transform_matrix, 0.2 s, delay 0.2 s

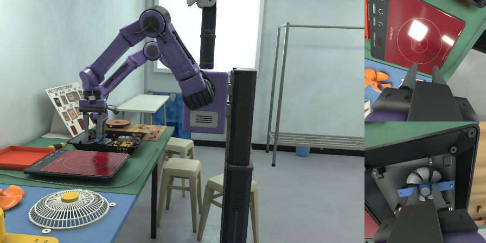R 575 -156 55, 1 0 -100, 0 -100 0, 34. L 475 211 179, 0 0 -100, -99 -16 0, 40. Base. Camera 10 1438 510, 9 -97 -22, -99 -10 4
right matrix: 1.000 -0.004 0.011 0.575 -0.004 -1.000 0.003 -0.156 0.011 -0.003 -1.000 0.055; gripper: 0.034
left matrix: 0.163 -0.987 -0.001 0.475 -0.987 -0.163 0.002 0.211 -0.002 0.000 -1.000 0.179; gripper: 0.040
base: 0.000 0.000 0.000

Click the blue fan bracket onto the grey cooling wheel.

right gripper: 0.044
